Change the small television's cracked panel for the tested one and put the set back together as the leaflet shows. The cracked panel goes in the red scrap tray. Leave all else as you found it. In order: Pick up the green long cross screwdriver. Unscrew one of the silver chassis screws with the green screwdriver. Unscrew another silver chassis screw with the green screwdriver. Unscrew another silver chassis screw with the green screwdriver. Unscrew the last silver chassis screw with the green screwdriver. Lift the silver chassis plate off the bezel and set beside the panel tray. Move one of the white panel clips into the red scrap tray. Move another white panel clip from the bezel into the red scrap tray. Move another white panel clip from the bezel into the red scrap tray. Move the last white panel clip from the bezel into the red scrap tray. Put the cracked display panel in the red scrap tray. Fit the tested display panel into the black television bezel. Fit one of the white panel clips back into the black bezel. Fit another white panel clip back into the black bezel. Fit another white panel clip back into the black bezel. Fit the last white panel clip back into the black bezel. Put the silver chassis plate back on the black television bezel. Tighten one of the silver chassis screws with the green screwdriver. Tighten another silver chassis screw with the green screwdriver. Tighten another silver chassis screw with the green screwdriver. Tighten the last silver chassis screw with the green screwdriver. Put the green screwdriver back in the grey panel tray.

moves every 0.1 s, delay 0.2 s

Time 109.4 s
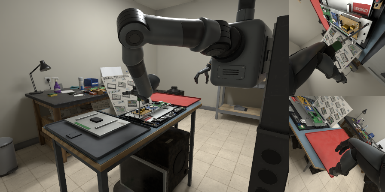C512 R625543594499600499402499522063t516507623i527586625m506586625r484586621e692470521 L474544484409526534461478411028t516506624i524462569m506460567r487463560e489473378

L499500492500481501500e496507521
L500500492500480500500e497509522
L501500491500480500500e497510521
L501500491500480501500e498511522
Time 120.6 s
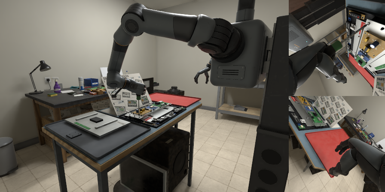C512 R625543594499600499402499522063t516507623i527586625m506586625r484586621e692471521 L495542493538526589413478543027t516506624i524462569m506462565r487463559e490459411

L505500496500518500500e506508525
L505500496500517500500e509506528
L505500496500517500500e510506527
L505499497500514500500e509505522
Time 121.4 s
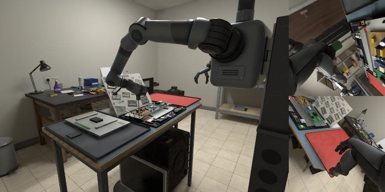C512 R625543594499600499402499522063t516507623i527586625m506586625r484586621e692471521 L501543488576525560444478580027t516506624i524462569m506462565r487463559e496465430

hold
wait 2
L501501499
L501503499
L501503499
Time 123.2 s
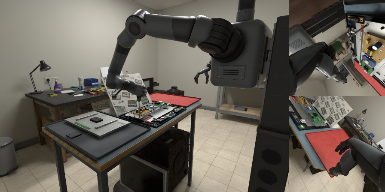C512 R625543594499600499402499522063t516507623i527586625m506586625r484586621e692471521 L497545492547525585418478552027t516506624i524462569m506462565r487463559e493459421

L492500502500482500500m500496499r500500501
L492500502500482500500m500495500
L492500501500481500500m500495501r500499501e496497474
L492501500500481500500m500496499e496500471
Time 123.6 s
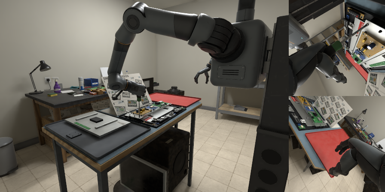C512 R625543594499600499402499522063t516507623i527586625m506586625r484586621e692471521 L493544494521525594406478527028t516506624i524462569m506462565r487463559e492455413

L492500500501481500500m500497497
L492500499501482500500m500499494r500500499e498501475
L492500499500482500500e498505472
L492501498500481500500e498506472
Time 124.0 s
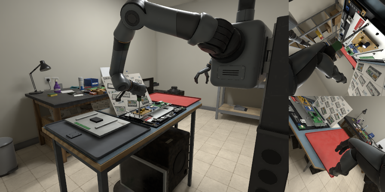C512 R625543594499600499402499522063t516507623i527586625m506586625r484586621e692471521 L488544494493525597402478499029t516506624i524462570m506458568r487462560e491454402

L492501497500481500500m500501496r500501499e499510471
L492501496501481500500m500501495e499513471
L493500496501481500500m500501494e500515473
L493501496501481500500m500499493
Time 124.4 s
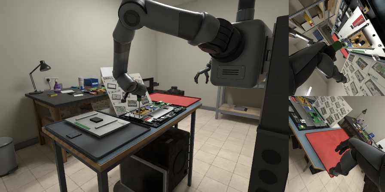C512 R625543594499600499402499522063t516507623i527586625m506586625r484586621e692471521 L484545494466525591407478471029t516506624i524462569m506460566r487462559e490457390

L494501496501482500500r500499500
L494500495501482500500r500498500
L494500495501481500500
L494500494501481500500
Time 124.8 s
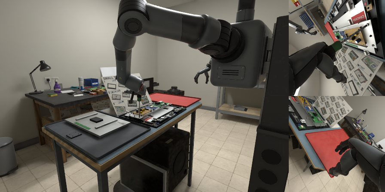C512 R625543594499600499402499522063t516507623i527586625m506586625r484586621e692471521 L480545491442525577419478446028t516506624i524462569m506461566r487463559e490464379

L494499494501481501500e499508499
Re501501499 L494499495501481501500
L495499495501480501500
L496500493500481501500
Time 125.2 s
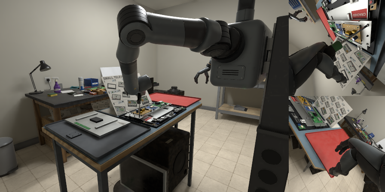C512 R625543594499600499402499522063t516507623i527586625m506586625r484586621e692470521 L476545488423525559436479426028t516506624i524462569m506461565r487462559e490472373

L498500495500488501500
L499500498
hold
hold
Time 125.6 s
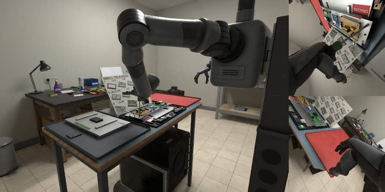C512 R625543594499600499402499522063t516507623i527586625m506586625r484586621e692471521 L475544485411525539456478413028t516506624i524462569m506461565r487462559e489473377

L499499497500492500500
L497499494500484500500
L497499492500481500500e496504518
L498499492500480500500
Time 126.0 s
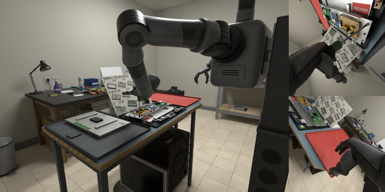C512 R625543594499600499402499522063t516507623i527586625m506586625r484586621e692471521 L474544484409525534461478411028t516506624i524462569m506461565r487462559e489474378

L499499492500480501500
L500500491500480500500
L500501492500480500500
L500501493500481500500
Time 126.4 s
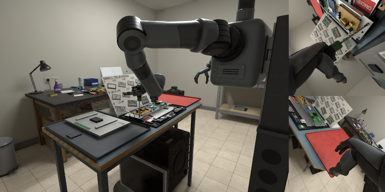C512 R625543594499600499402499522063t516507623i527586625m506586625r484586621e692470521 L473544479403525507487478403028t516506624i524462569m506461565r487462559e487476385

L500501492499481500500e499509523
L501501491499480501500
L502501492500480501500
L503501493500481501500
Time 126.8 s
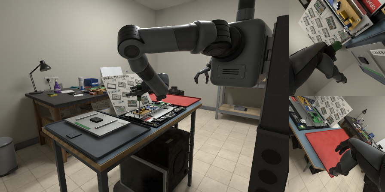C512 R625543594499600499402499522063t516507623i527586625m506586625r484586621e692470521 L473544475405526480515478404028t516506624i524462569m506461565r487462559e487481393

L504501493500480501500
L504501493500480501500
L505501493499481500500e503511519
L506501494499481500500e503495527
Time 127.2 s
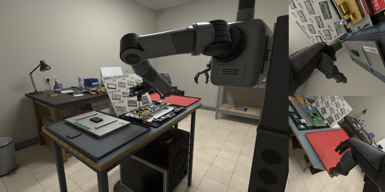C512 R625543594499600499402499522063t516507623i527586625m506586625r484586621e692470521 L475544470415525453542478412028t516506624i524462569m506461565r487462559e487487402

L506501495500481500500e505468541
Re499498501 L505500495500481501500e509456545
L505500495499481501500e512464539
L505501495499480501500e513476533
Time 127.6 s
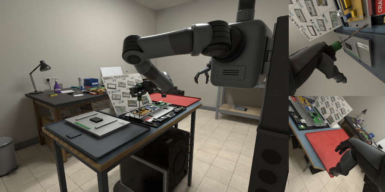C512 R625543594499600499402499522063t516507623i527586625m506586625r484586621e692471521 L478545467432526432564478427028t516506624i524462569m506461565r487462559e489483413

L506501496500480500500e514482529
L507501497500480500500e514486526
L507500497500481500500e513490523
L507500498500481501500e512491520
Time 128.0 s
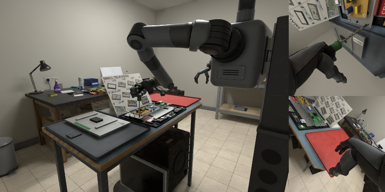C512 R625543594499600499402499522063t516507623i527586625m506586625r484586621e692471521 L481544464453525415583478448028t516506624i524462569m506461565r487462559e494470428

Re501501499 L507499499500481501500e512493519
L507499499500481500500e512495516
L507500499500481500500e512495516
L507500500500481500500e513494516
